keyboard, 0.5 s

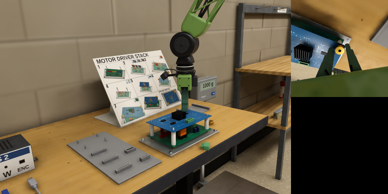R 136 287 858, 0 100 1, 20 -1 98, 33. Base. Camera 1157, -1 26 97, 100 5 0

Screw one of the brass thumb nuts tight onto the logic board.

> s1 q39
